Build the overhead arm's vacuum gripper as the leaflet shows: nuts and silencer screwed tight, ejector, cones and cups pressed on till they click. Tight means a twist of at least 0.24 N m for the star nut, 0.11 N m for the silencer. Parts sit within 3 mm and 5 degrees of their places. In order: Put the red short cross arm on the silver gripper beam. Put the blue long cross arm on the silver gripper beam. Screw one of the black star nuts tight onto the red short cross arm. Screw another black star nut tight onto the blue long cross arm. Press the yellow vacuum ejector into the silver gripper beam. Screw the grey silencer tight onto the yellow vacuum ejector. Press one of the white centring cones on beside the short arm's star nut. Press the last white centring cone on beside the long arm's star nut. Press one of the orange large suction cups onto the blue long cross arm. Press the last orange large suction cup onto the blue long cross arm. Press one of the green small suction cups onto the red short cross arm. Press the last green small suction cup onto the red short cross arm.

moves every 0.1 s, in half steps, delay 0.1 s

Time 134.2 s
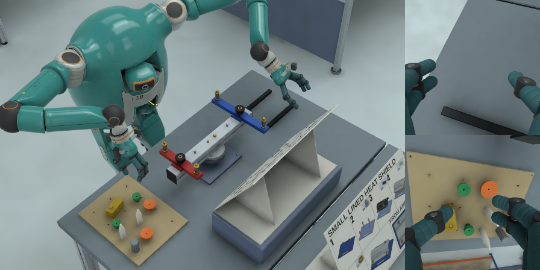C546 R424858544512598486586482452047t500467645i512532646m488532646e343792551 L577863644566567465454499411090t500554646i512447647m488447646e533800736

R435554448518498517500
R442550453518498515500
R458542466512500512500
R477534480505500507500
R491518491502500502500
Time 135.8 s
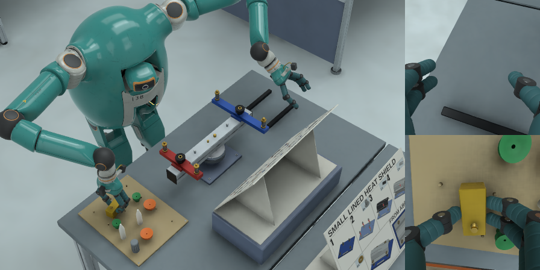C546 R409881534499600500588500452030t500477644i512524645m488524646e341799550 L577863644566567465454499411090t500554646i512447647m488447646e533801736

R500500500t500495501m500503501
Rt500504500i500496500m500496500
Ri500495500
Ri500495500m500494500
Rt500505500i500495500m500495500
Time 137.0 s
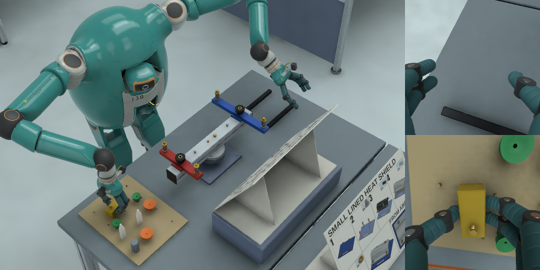C546 R409882534500600500588500452024t500480645i512521646m488520647e341799550 L577863644566567465454499411090t500554646i512447647m488447646e533800736

Rt500536479i500469486m500469485
Rt500535480
hold
hold
R502478500
R505458505498500498500
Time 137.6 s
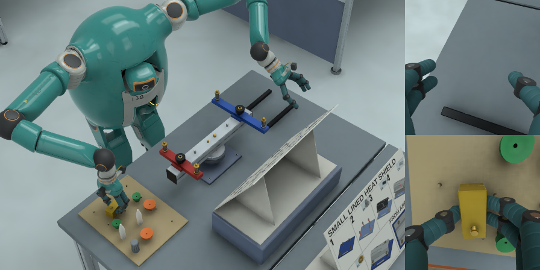C546 R409880534500600500588500452023t500480644i512521646m488521646e341798550 L577863644566567465454499411090t500554646i512447647m488447646e533800736

R524446518491502493500
R542442530484504488500
R557438541476504482500
R566436548473506478500
R570436550475506474500
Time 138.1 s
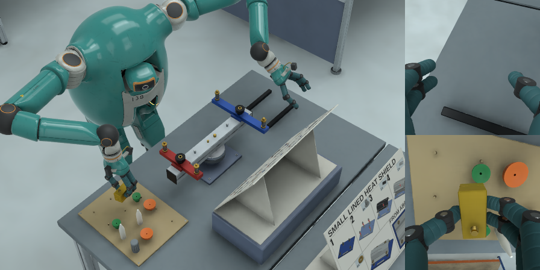C546 R422864542513598482585480451023t500481644i512521646m488521646e341793551 L577863644566567465454499411090t500554646i512447647m488447646e533800736

R570436550478506473500
R570438550480504471500e536486491
R570438550484504471500
R570436548492504475500
R572438547499502480500
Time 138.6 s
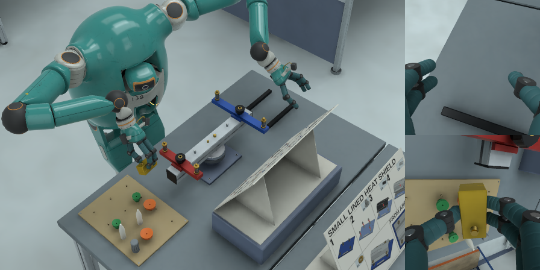C546 R442846556536587465573451453023t500480644i512521646m488521646e352790548 L577863644566567465454500411090t500554646i512447647m488447646e533801736

R576442549506502485500
R577452552512502490500
R581476552518502501500
R583500552523504511500e613498502
R582514550524504518500e618500511
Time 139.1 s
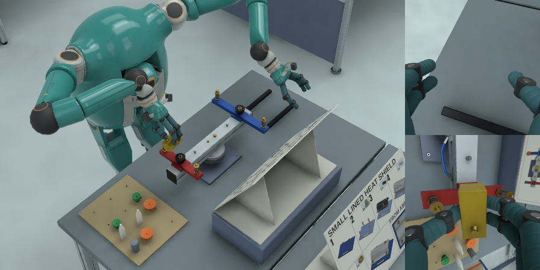C546 R464837570538589476570455445023t500480644i512521646m488521646e378789546 L577863644566567465454500411090t500554646i512447647m488447646e533800736

R578520548525504524500
R576524547524506530500
R578518548520506529500
R576522545518504529500
R569522542514506528500
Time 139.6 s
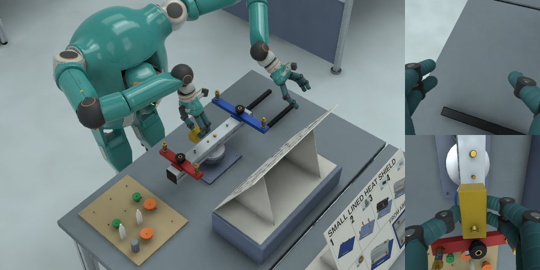C546 R485843584511599495575488435023t500481644i512521646m488521646e411792556 L577863644566567465454500411090t500554646i512447647m488447646e533800736

R550522531509504522500
R532520519506502511500
R513512506503502505500
R502504500
R500500500
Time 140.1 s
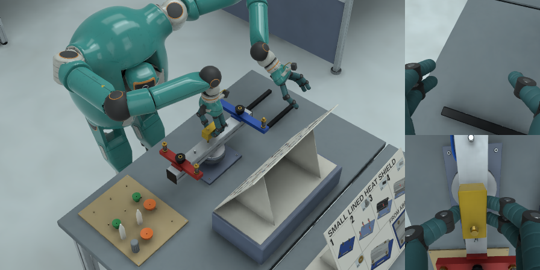C546 R492847589499600500574501432023t500481644i512521646m488521646e423794564 L577863644566567465454499411090t500554646i512447647m488447646e533800736

hold
hold
R500506498496500499500
R500512498492498499500
R502514498492498499500
R502512500
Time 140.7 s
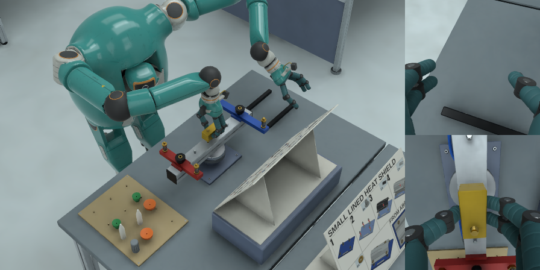C546 R493849588500600496574497433023t500481644i512521646m488521646e423795564 L577863644566567465454499411090t500554646i512447647m488447646e533800736

R500512500
R500512500
R500512500
R500510500
R500508498
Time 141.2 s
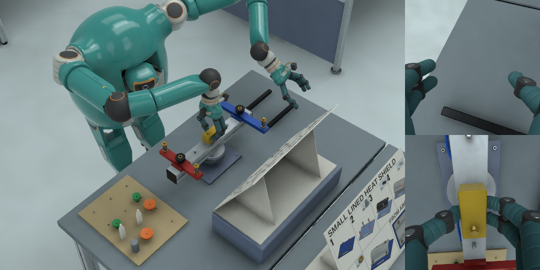C546 R493853588500600495574497433023t500481644i512521646m488521646e423796564 L577863644566567465454499411090t500554646i512447647m488447646e533800736

hold
hold
hold
R500506498
R500512498
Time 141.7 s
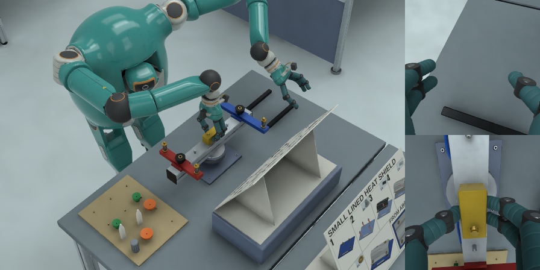C546 R493854588500600495574497433023t500480644i512521646m488520646e423797564 L577863644566567465454499411090t500554646i512447647m488447646e533800736

R500516498
R500522498
R502528498
R502534498
hold
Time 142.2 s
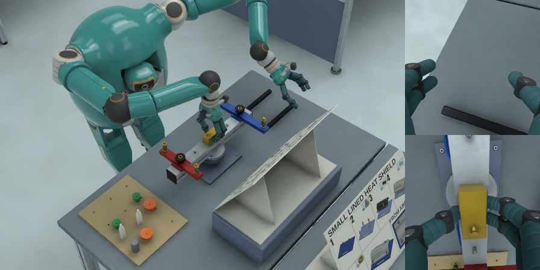C546 R493854588501600495574496433022t500480644i512520646m488520646e423797564 L577863645566567465454499411090t500554646i512447647m488447646e533801736

hold
R504502499500500500500 L505502497
hold
L502496498
hold
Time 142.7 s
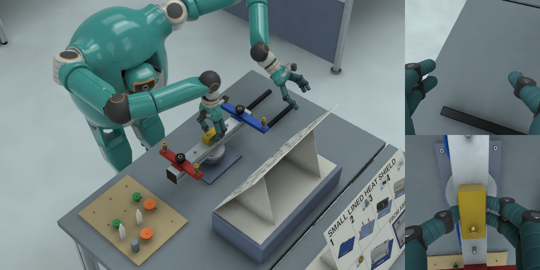C546 R493854588501600496574496433023t500480644i512520646m488520646e423797563 L577863644566567465454499411090t500554646i512447647m488447646e533801736

hold
R502500498
R502496498
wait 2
Rt500528486i500477491m500477491
Rt500510497i500492498m500492498
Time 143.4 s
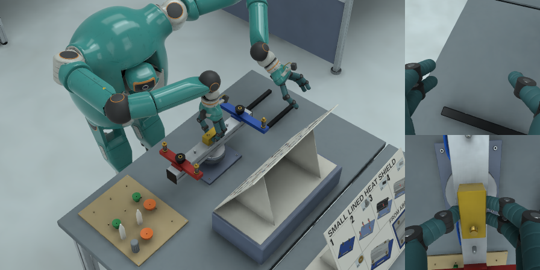C546 R493854588501600495574496433023t500480644i512520646m488520646e423797563 L577863644566567465454499411090t500554646i512447647m488447646e533801736

Rt500499500i500501500m500501500
Rt500498500i500502500m500502500
Rt500498500i500503500m500503500
Rt500497500i500504500m500504500
Rt500495500i500506500m500506500
Rt500494500
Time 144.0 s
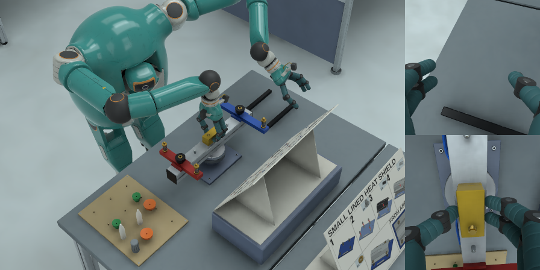C546 R493853588501600495574496433032t500475645i512524646m488524647e423797563 L577863644566567465454499411090t500554646i512447647m488447646e533801736

Rt500496500
Rt500499500m500502500
Ri500501500
hold
R500502500
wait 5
R498500500
hold
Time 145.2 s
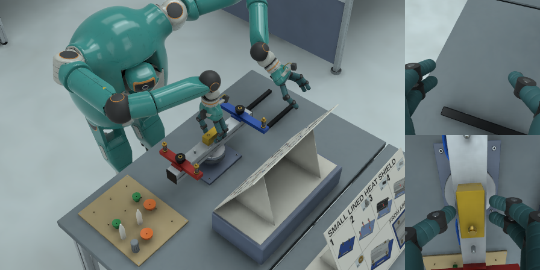C546 R493854588501600495574496433040t500471645i512528646m488528647e423797563 L577863644566567465454499411090t500554646i512447647m488447646e533801736

hold
hold
R500482500
R500462498t500502500i500498500m500498500
R494452489499502494500t500504499i500496499m500496499
R483454477496506485500t500502500i500498500m500498500
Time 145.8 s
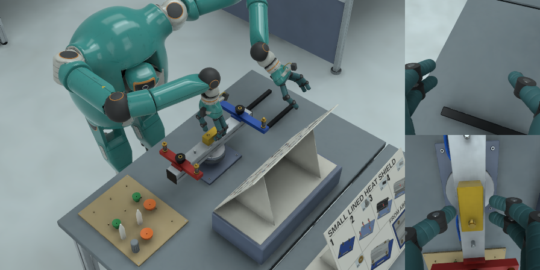C546 R493848588502600495574495433039t500471645i512528646m488528647e421793563 L577863644566567465454499411090t500554646i512447647m488447646e533801736

R471464461491510477500t500506499i500495499m500495499
R463478450488512472500t500498501i500501501m500500501
R459488448488514470500t500499501
R459490448488514468500t500497501
R461490446486512468500i500501500m500501500
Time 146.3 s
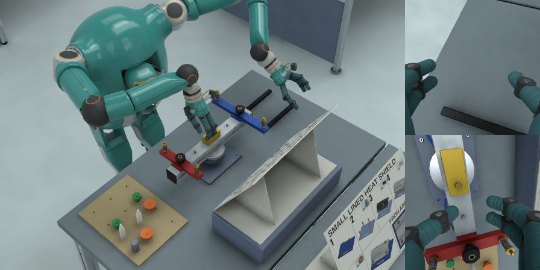C546 R484841576525595484562471427035t500473645i512526647m488525647e400790551 L577863644566567465454499411090t500554646i512447647m488447646e533801736

R461490446484512469500
R459492446484514471500
R459494446484514471500
R460496442484514471500
R456500439484516473500
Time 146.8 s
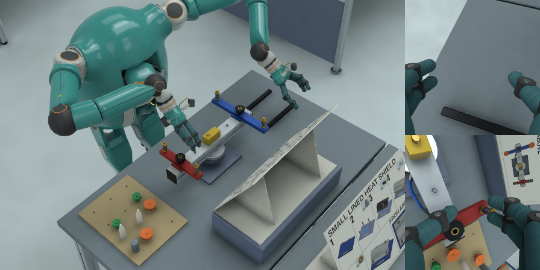C546 R474838560548581466541445427036t500472645i512526647m488526647e377793545 L577863644566567465454499411090t500554646i512447647m488447646e533801736

R451510432485518480500
R448522424490520486500e427510502
R447532420497520493500
R447538420502520502500
R449542420509522509500
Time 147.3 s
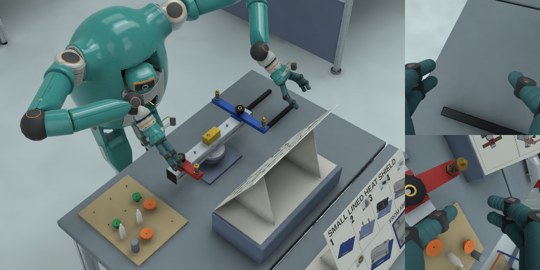C546 R460843539551570450520434427036t500472645i512526647m488526647e358796546 L577863644566567465454499411090t500554646i512447647m488447646e533801736

R451540420516522512500
R454536427522518515500
R459532433525516520500
R464526438527514520500
R468526443527514520500
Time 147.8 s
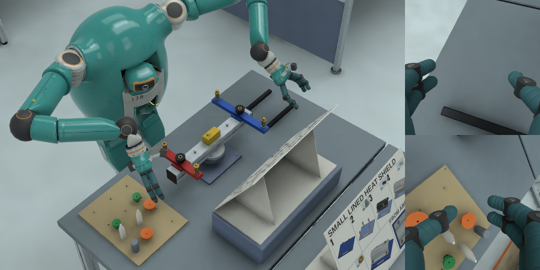C546 R447853519531585458514452414036t500472645i512526647m488526647e355797546 L577863644566567465454499411090t500554646i512447647m488447646e533801736

R466526445527514520500
R468526445528514518500
R468526443528514518500
R466528443530514518500
R468528443528514516500
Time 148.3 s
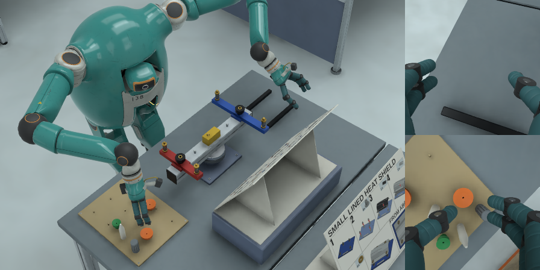C546 R437861504510597480508479402036t500472645i512526647m488526647e364800545 L577863644566567465454499411090t500554646i512447647m488447646e533801736

R469528447526514514500
R475526462521510511500
R485524478511506508500
R492514489
R497504495
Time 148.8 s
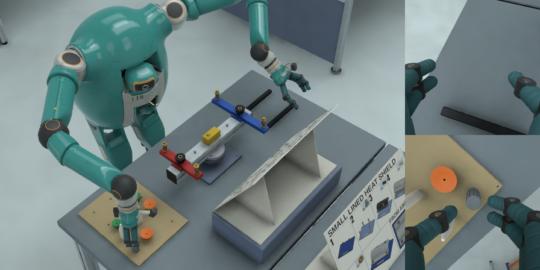C546 R431868494499600499500499400036t500472645i512526647m488526647e375805544 L577863644566567465454499411090t500554646i512447647m488447646e533801736

R498500498500500500500
hold
R502500500
hold
hold
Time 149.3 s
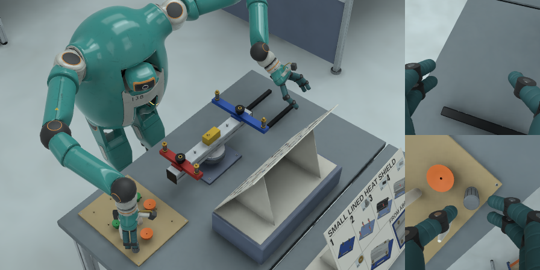C546 R430868494499600499500499400036t500472645i512526647m488526647e375805544 L577863644566567465454499411090t500554646i512447647m488447646e533801736

hold
R500498498
hold
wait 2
R499516506500502500500t500502499i500498499m500497499
R499530508t500512497i500491498m500490498
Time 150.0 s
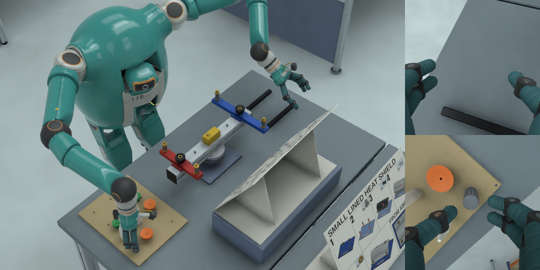C546 R431868494499600499500499400036t500472645i512526647m488526647e375806544 L577863644566567465454499411090t500554646i512447647m488447646e533801736

R497532506502502498500t500503500i500498500m500497500
R499528504t500512497i500491498m500490498
R500524502t500497502i500502501m500503501
R500520500
R500514500t500493502
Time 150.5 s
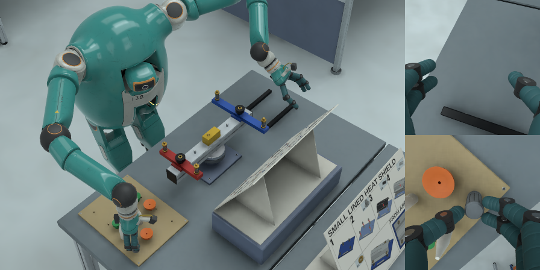C546 R430876495500600500499500400022t500481644i512520645m488519646e374809544 L577863644566567465454499411090t500554646i512447647m488447646e533801736

Rt500497501
hold
Rt500505500i500496500m500496500
Rm500495500
Rt500506500i500496500m500495500
Rt500505500i500496500m500495500
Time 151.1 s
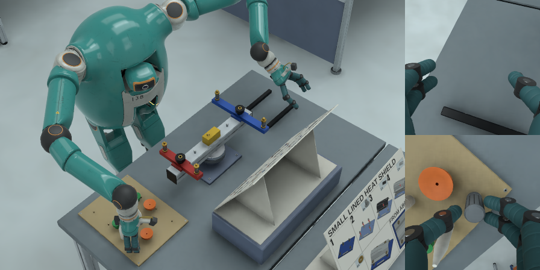C546 R430877495500600500499500400022t500480646i512520646m488520647e374809544 L577863644566567465454499411090t500554646i512447647m488447646e533801736

Rt500505500i500496500m500495500
Rt500501500i500495500m500495500
Rt500508497i500495498m500494498
Rt500523489i500484494m500484493
Rt500535479i500475488m500474487
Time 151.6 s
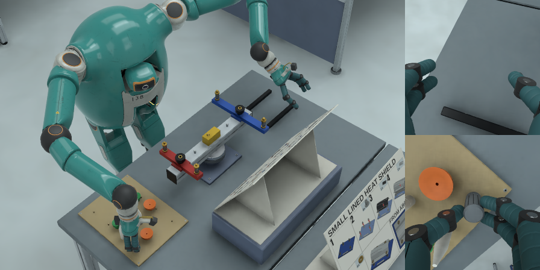C546 R430877495500600500499500400015t500484646i512517646m488516647e374809544 L577863644566567465454499411090t500554646i512447647m488447646e533801736

Rt500537476i500472486m500472485
Ri500471485m500471485
Rt500535478i500470485
Rt500534478
Rm500470484
hold
R500496500
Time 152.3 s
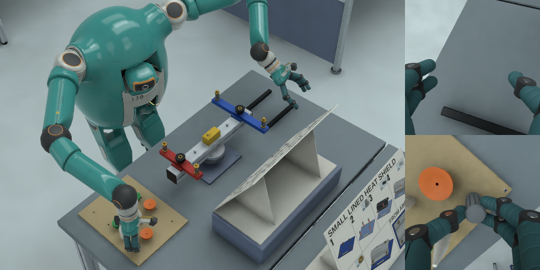C546 R430877495500600500499500400013t500486644i512517646m488515646e374809544 L577863644566567465454499411090t500554646i512447647m488447646e533801736

R500480500
R501462504498498500500
R509450520492490497500e476464501
R519450533487484494500
R528456546481480491500
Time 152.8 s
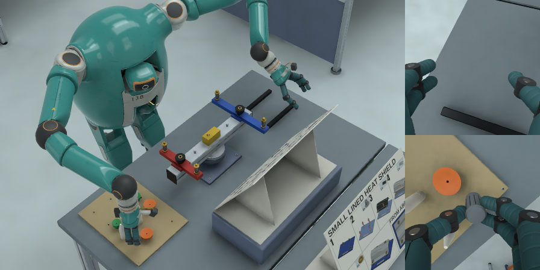C546 R433867499503600494505494400013t500486644i512517646m488515646e370803544 L577863644566567465454499411090t500554646i512447647m488447646e533800736

R533466553479476491500
R532468555479474491500
R532470555479474491500
R534470555479474491500
R534470555479472489500
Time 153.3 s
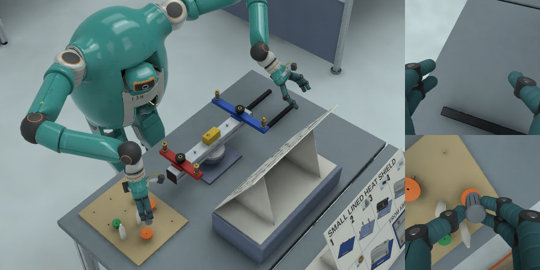C546 R442858514515596476528472408013t500486644i512517646m488515646e361797545 L577863644566567465454499411090t500554646i512447647m488447646e533801736

R534470555477472489500
R534470557479474491500
R536470560481474491500
R540468562483470493500
R543464567484468496500e520482501
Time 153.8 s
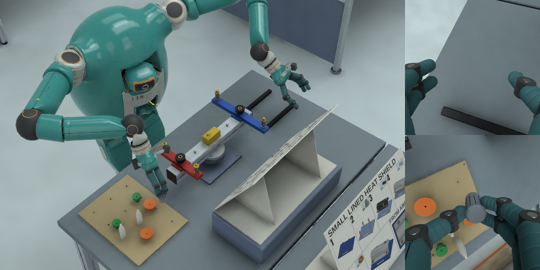C546 R452850530531588464547453426013t500486644i512517646m488515646e360794546 L577863644566567465454499411090t500554646i512447647m488447646e533801736

R545462569488468500500
R546462571491466505500
R546464571495466507500t500534479i500470484
R547466569499466510500
R545472567502466514500
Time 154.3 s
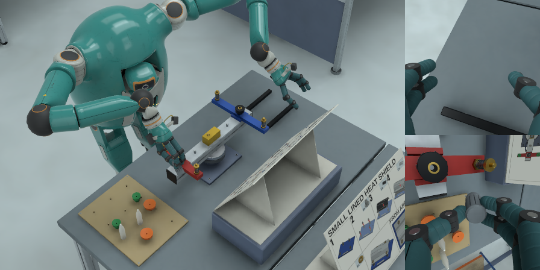C546 R465839549538587469570450448013t500486644i512517646m488515646e371790546 L577863644566567465454500411090t500554646i512447647m488447646e533801736

R543478563506470517500
R540484558507472519500
R539490554509472522500
R537494552509474523500
R537494552509474523500
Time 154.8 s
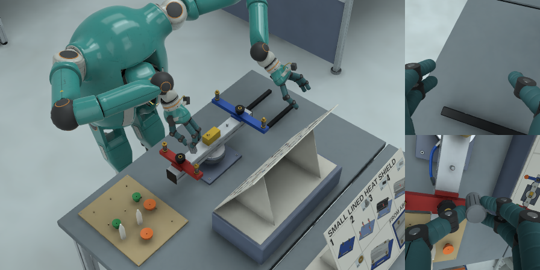C546 R476835566527595484589469468013t500486644i512517646m488515646e391787549 L577863644566567465454500411090t500554646i512447647m488447646e533801736

R537494552509474522500
R537494552509474522500
R537496550507474523500
R535496550507476523500
R534498547507476519500
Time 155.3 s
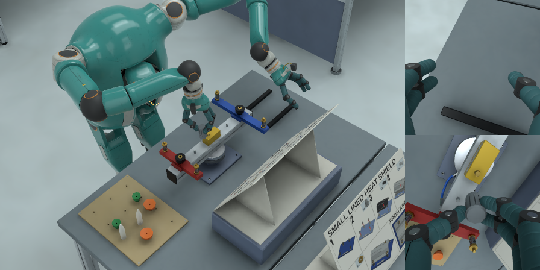C546 R486834580508600496599492490013t500486644i512517646m488515646e412786558 L577863644566567466454500411090t500554646i512447647m488447646e533801735

R525506534506482515500
R515510520503490508500
R507508509
R502502502500498500500
Rt500533480
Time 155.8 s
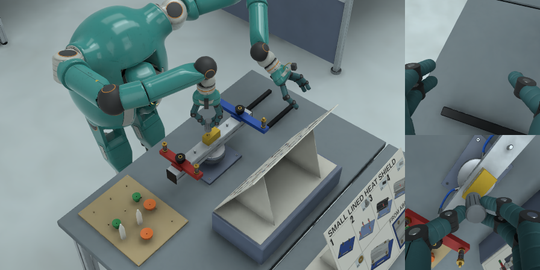C546 R490836586500600500600500499013t500486644i512517646m488515646e419787563 L577863644566567465454499411090t500554646i512447647m488447646e533801736

R500500500
R500502500
R500508498
R501514496
R501516496
R500516498
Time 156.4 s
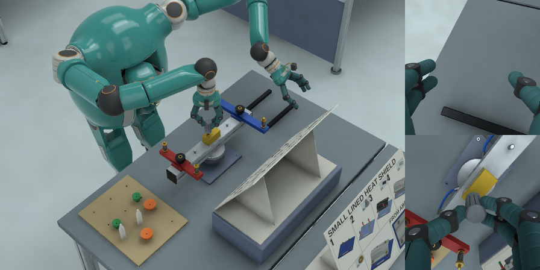C546 R490838585500600500600500499013t500486644i512517646m488515646e419788562 L577863644566567465454499411090t500554646i512447647m488447646e533801736

R500514500
R500512502e500498500
R500508500
R502502500502500500500
hold
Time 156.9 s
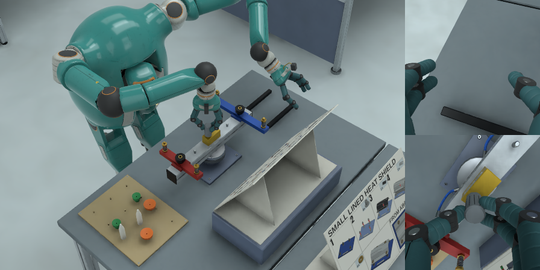C546 R489840585500600500600500499013t500485645i512516645m488515646e419789562 L577863644566567465454499411090t500554646i512447647m488447646e533801736

hold
R502504502
R502506502
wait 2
R502506500500512500500
R500504500500528500500
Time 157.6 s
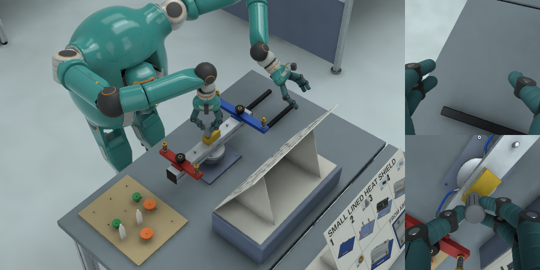C546 R489841585500600500600500496013t500485645i512516645m488515646e419789562 L577863644566567465454500411090t500554646i512447647m488447646e533801736

R500504502500558502500
R502504502500586502500
R502504502500600502500
R502504500502604500500
R502504500502602500500
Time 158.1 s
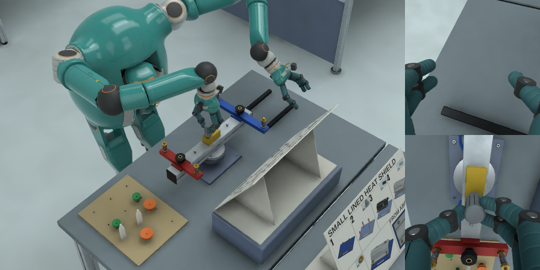C546 R489841585500600500569500427013t500485645i512516645m488515646e419787563 L577863644566567465454499411090t500554646i512447647m488447646e533801736

R502504500500602502500e499484504
R502504500500604502500
R502504498500604500500
R500504498500602500500
R500504498500602500500
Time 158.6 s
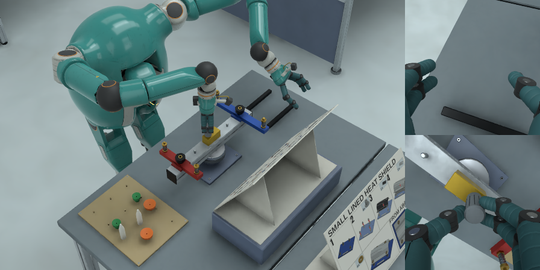C546 R490841586500600500480500402013t500485645i512516645m488515646e419783564 L577863644566567465454499411090t500554646i512447647m488447646e533801736

R500504498502604502500
R501504496502604502500
R499504496500602500500e499482506
R498504498500604500500
R498506498500604500500
